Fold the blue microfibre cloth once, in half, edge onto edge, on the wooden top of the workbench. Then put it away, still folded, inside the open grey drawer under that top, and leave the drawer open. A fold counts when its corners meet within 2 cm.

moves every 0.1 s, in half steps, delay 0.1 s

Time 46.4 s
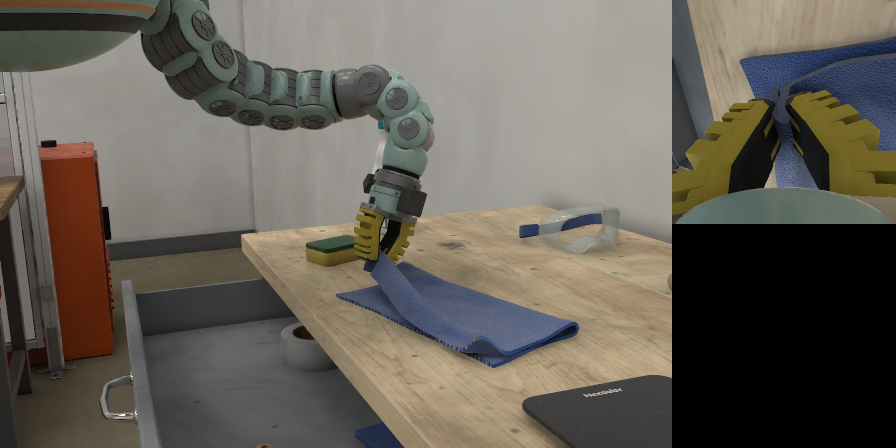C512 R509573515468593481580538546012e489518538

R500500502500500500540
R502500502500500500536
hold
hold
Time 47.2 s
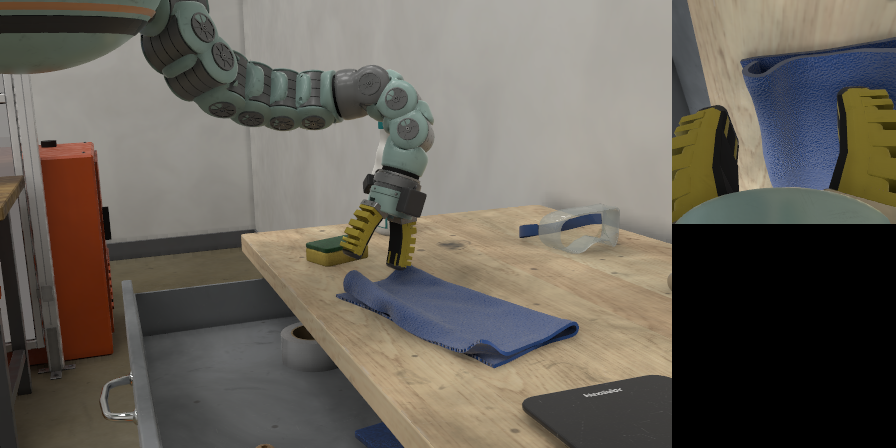C512 R509573515468593481580537546058e488518538

R496496496
R494496496
R494494496
R494494496
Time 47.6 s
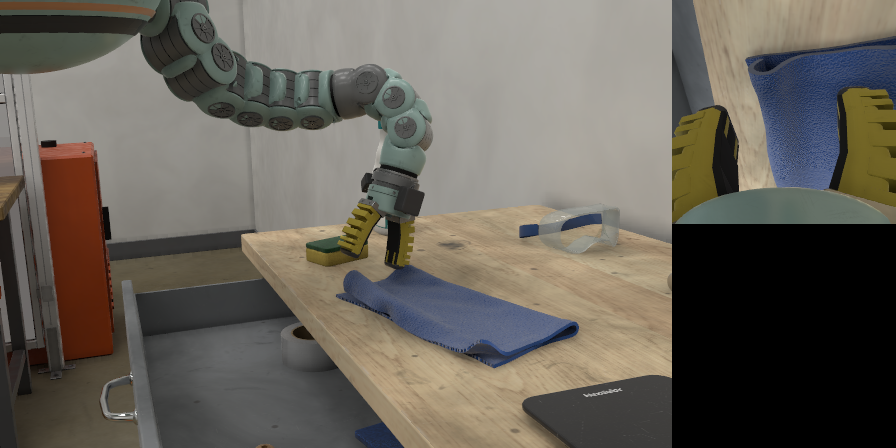C512 R508572514468593481580537546058e488518539

R494494496
R494496496
R494496498
R496496498
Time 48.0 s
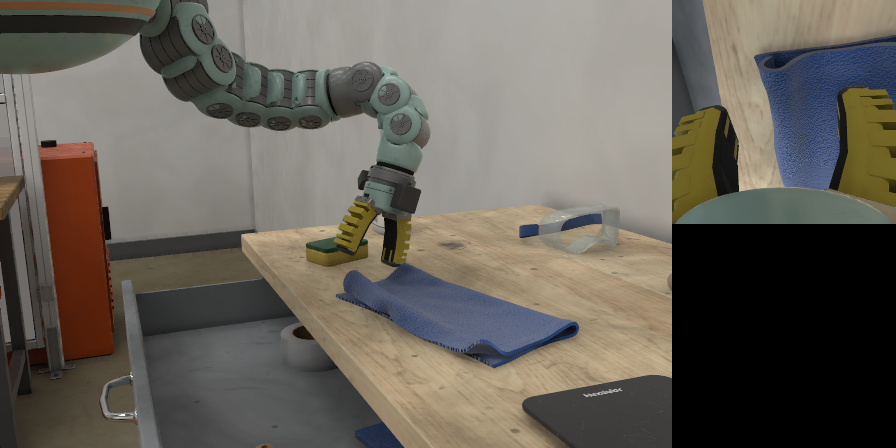C512 R507571514468593481581537546058e487517540

R496498498
hold
hold
hold
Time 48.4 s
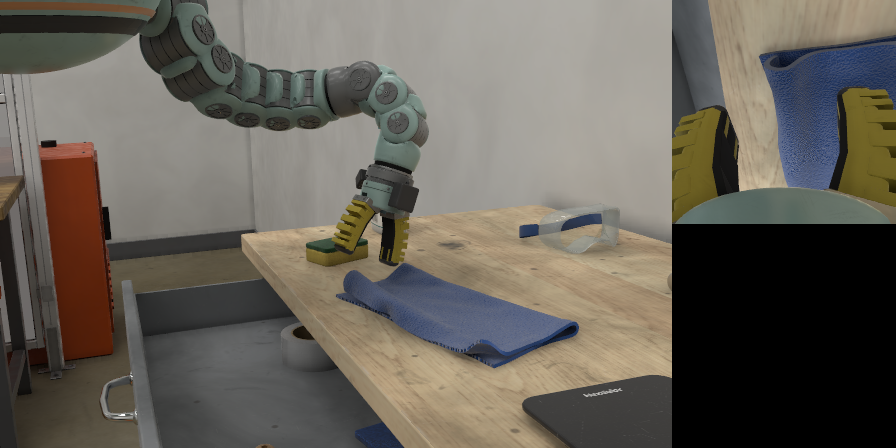C512 R507571513468593481580537546058e487517540

R504494500506474498500
R508490500514450498500
R510490500516436496500
R510494498516434496500
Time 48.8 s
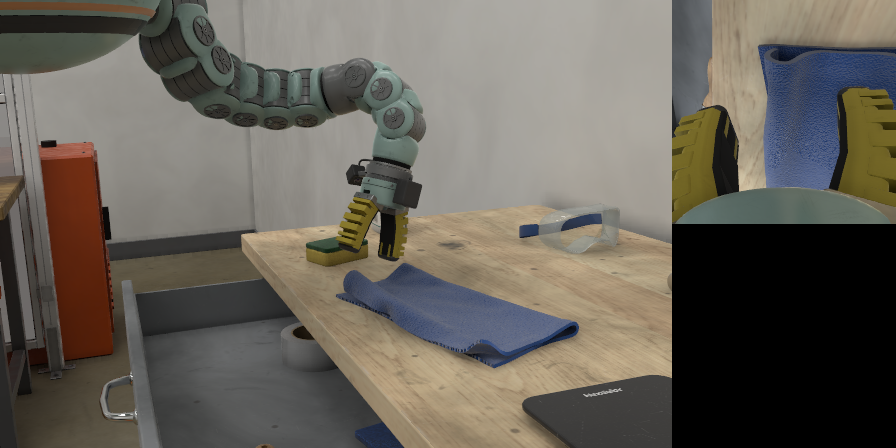C512 R508569513475595480565531570058e485517542

R508496500516434498500
R510496498516436498500
R512498498516434496500
R510500498516434496500
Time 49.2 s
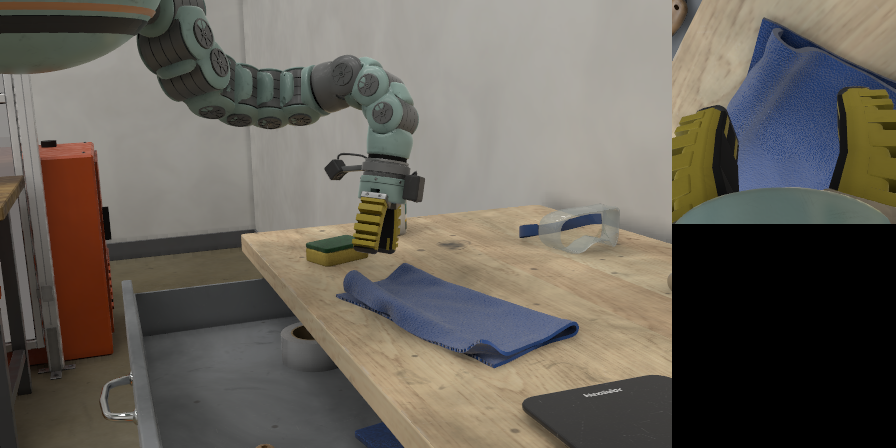C512 R510568513486598483526520594058e482516543

R508504498516436496500
R508506500516436496500
R508510500516434496500
R510512500516434496500e502500486
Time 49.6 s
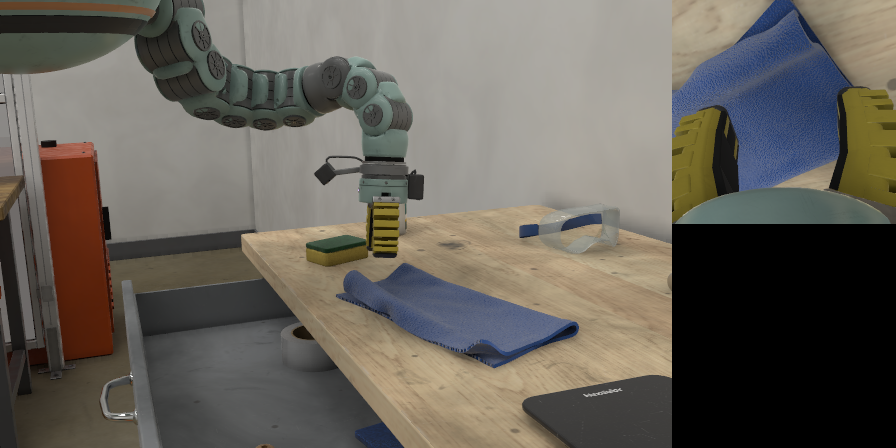C512 R512569513496599490482509598058e481517542

R510516498516434496500
R510514500516440496500
R506508498510460498500
hold
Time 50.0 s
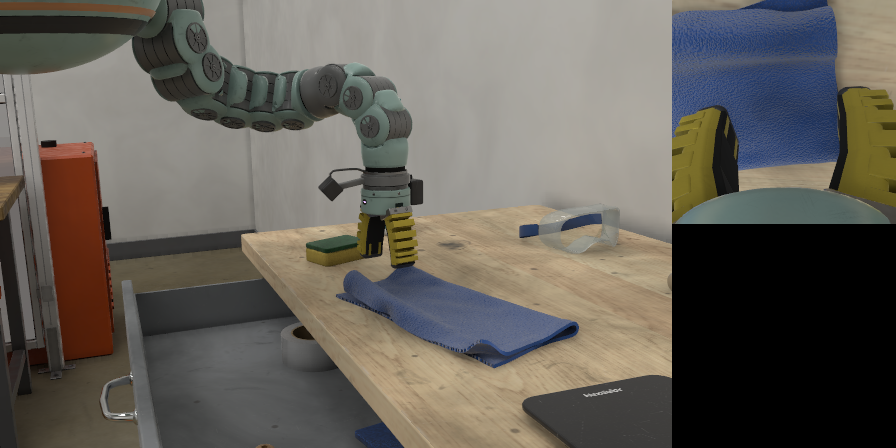C512 R514572513500600500445500584058e482518538

R500500500
hold
hold
hold
R502518498
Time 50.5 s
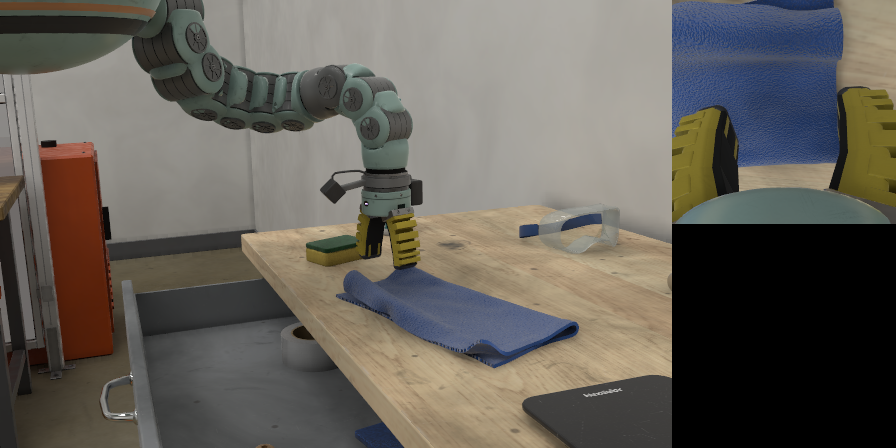C512 R514572513500600500444500583058e482518538

R502538498
R500548498
R498544500502500500500
R500534500
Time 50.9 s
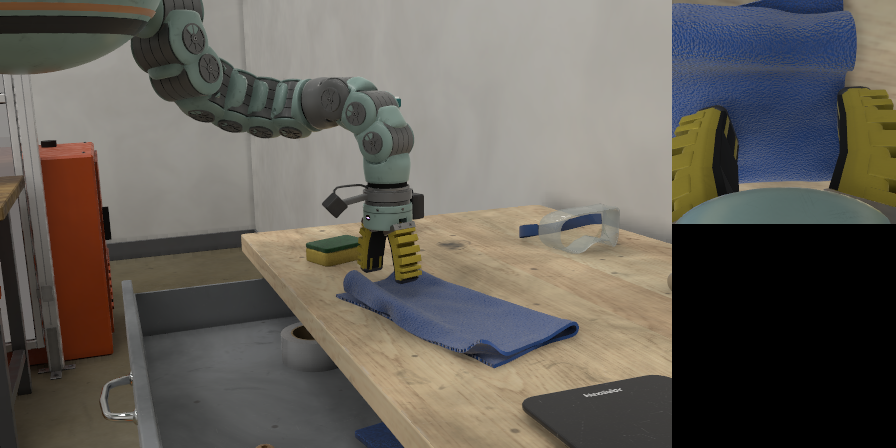C512 R514579512499600500444500583058e481522536

R500528502
R500516500
R498508500500500498497
R498506502
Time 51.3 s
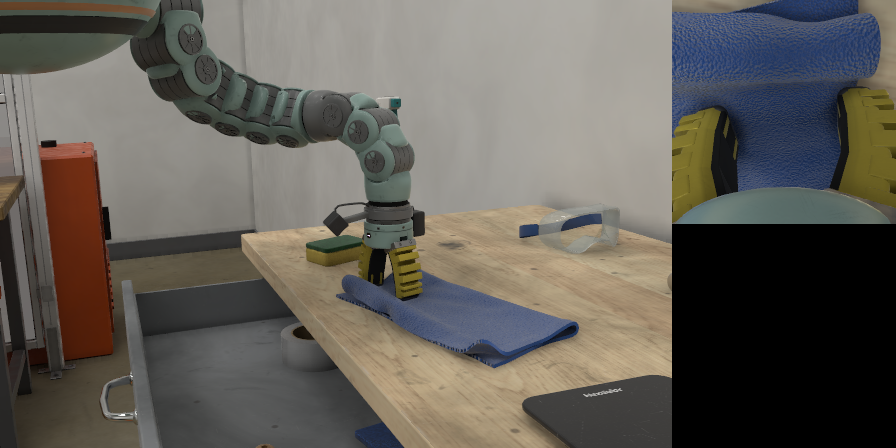C512 R514583512500600500444500583058e481524535

R498506502500500500500
hold
hold
hold
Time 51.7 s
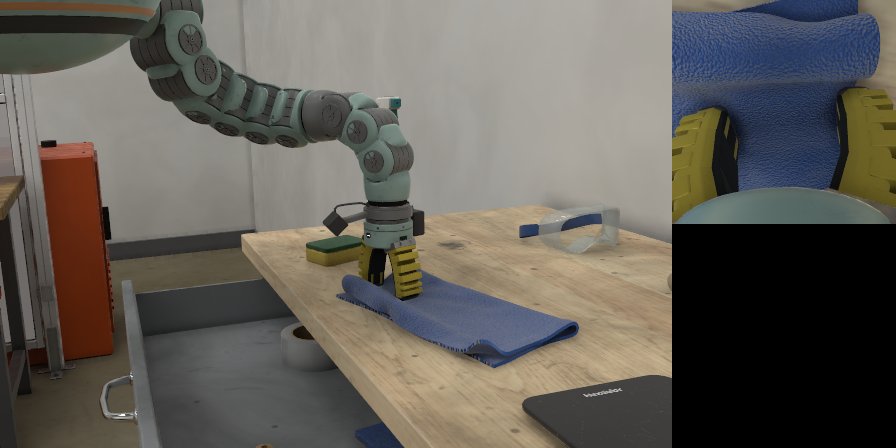C512 R514583512500600500444500583057e480524535

hold
R498506502500500500490
R498506502500500500490
R498508500500500500490
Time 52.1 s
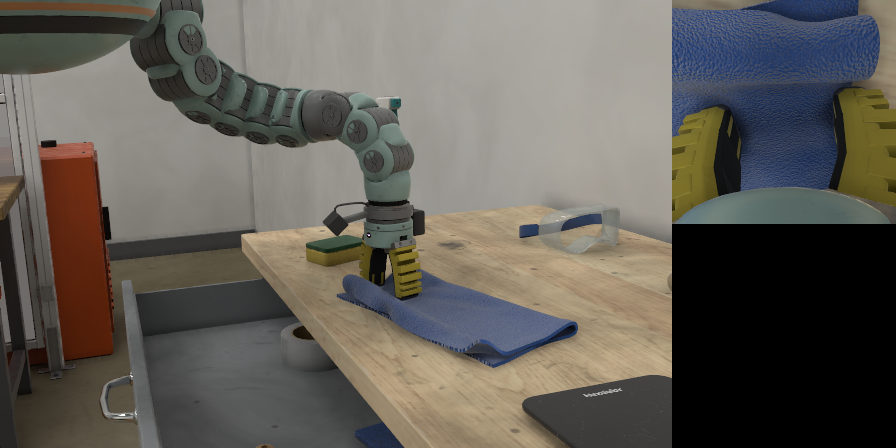C512 R514583512500600500445500583051e480524535

R496508500500500502490
R496508500500500502490
R494510502500498500490
R494510502500498500490
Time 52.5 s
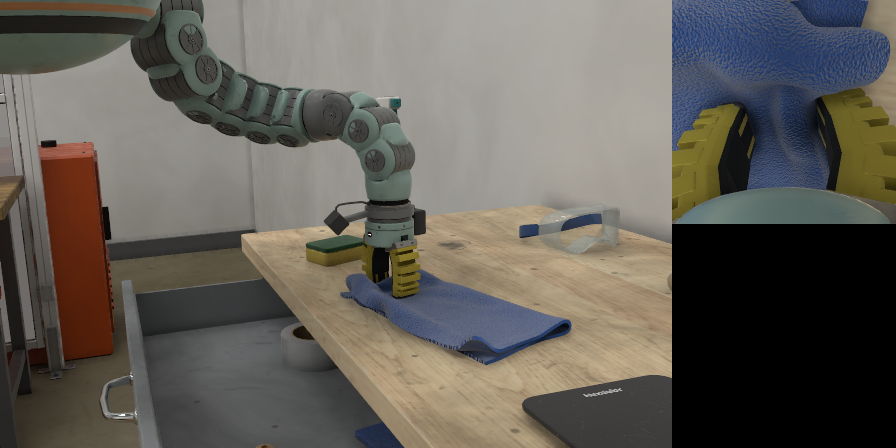C512 R515583512501600500444500583036e481524535

R494510502500500502490
R496508500500500502490
R496508500500500502490
R494508502500500502490
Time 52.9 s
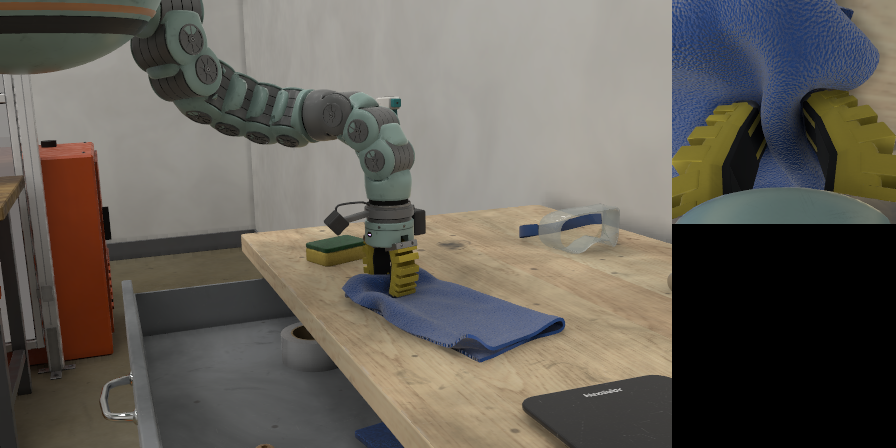C512 R515583512500600500444500583021e481524535

R494508502500500500490
R494508502500500500491
R496508502502498502493
R496508502502498502495
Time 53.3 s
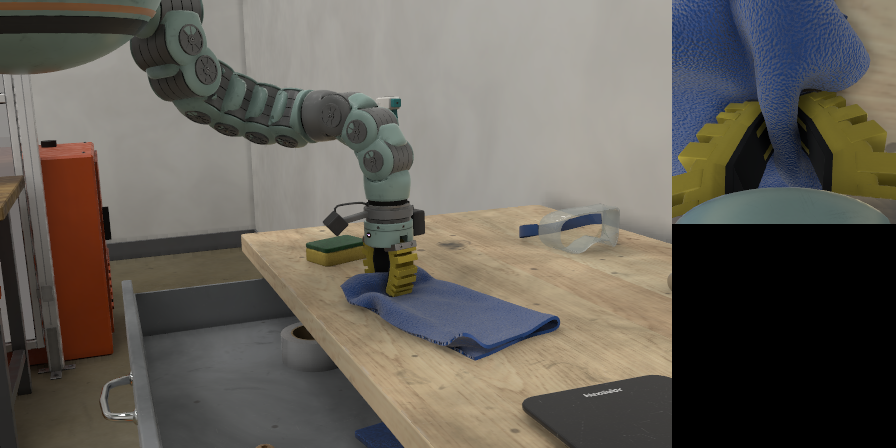C512 R514583512501600500444501583010e480524535

hold
hold
R496508502500500502500
hold
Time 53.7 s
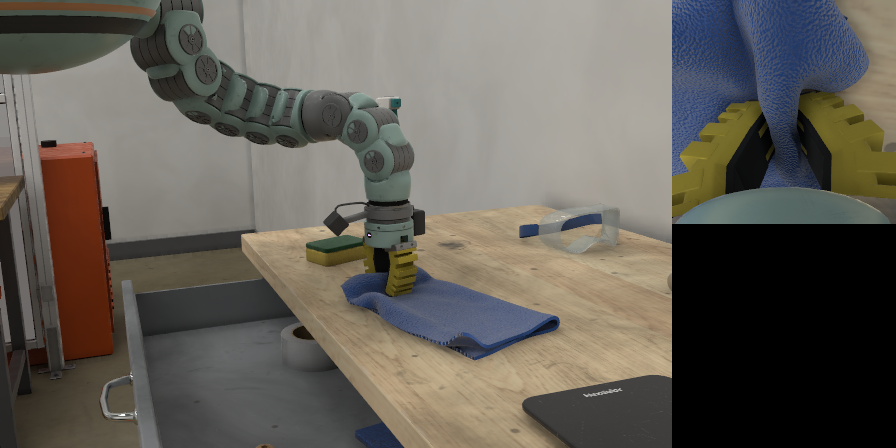C512 R514583512500600500444500583009e480524535

hold
hold
R496502502
R496492502e500482500
R496480502e500470500
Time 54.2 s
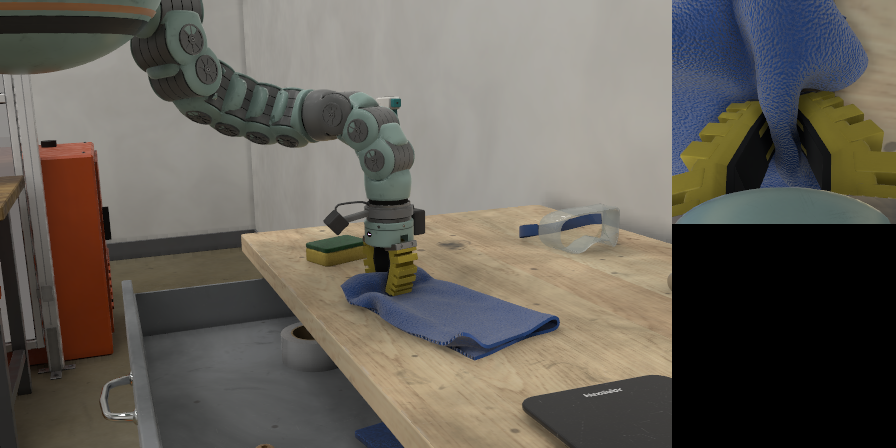C512 R514582512500600500444500583009e481523535

R498464500e500458500
R500454500e500456502
R500446500e500450504
R500448502e500452504
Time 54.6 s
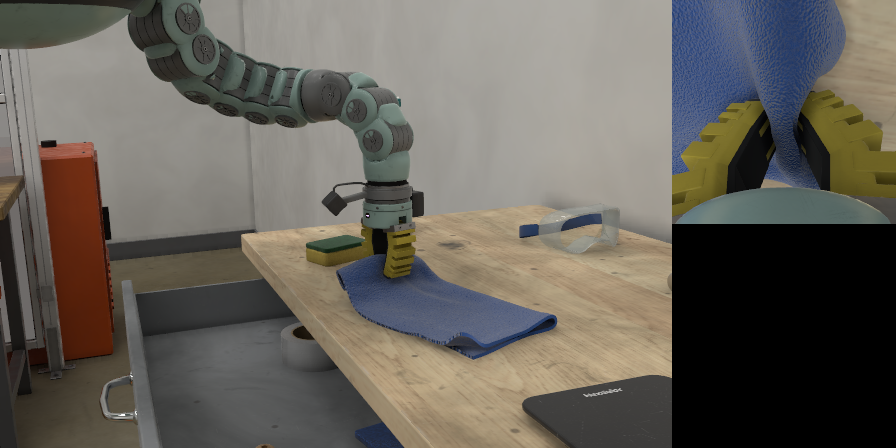C512 R514573512500600500444500583009e481514535

R500456500e500456500
R500456500e500456500
R500458500e500456500
R500456500e500456500
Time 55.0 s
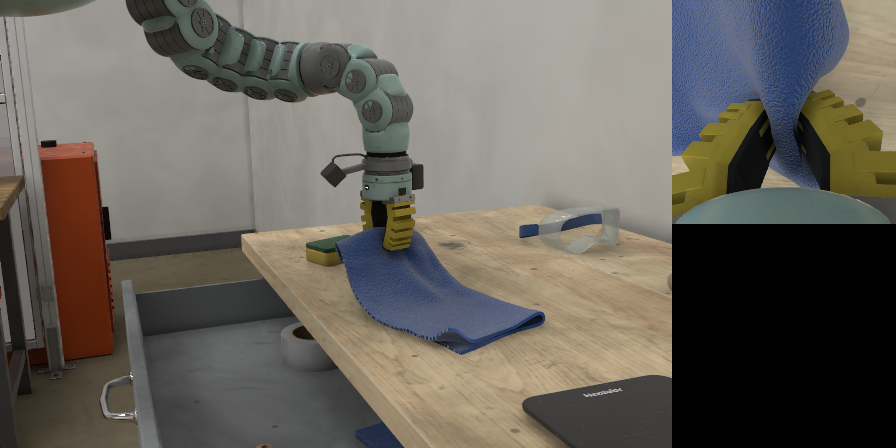C512 R514564512500600500444500583009e481505536

R500456500e500456500
R500456500e498458500
R500458500e498458500
R500458500e500456500
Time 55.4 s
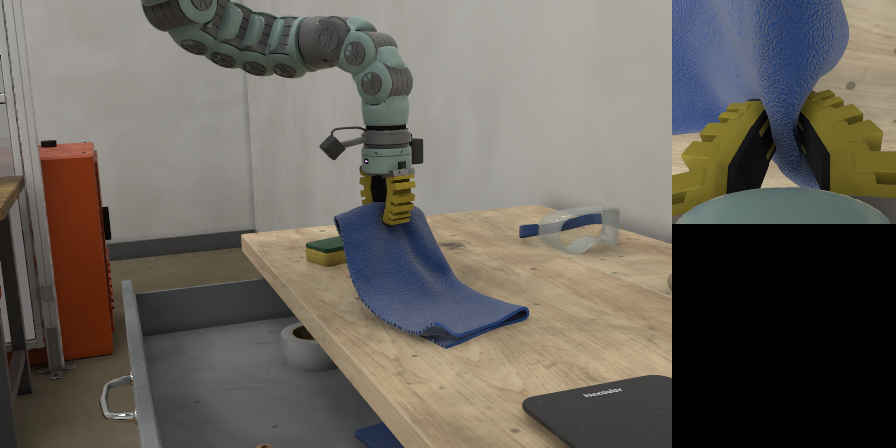C512 R514555512500600500444500583009e481496535

R500456500e500454500
R500454500e500454500
R500456500e500456500
R500458500e500458500
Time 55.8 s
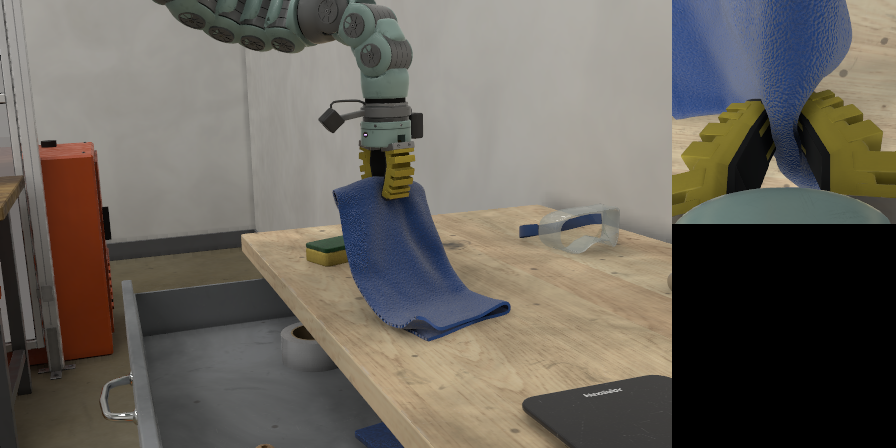C512 R514546512500600500444500583009e481487536

R500458500e500458500
R500458500e500458500
R500462500e500458500
R500468500e498462498
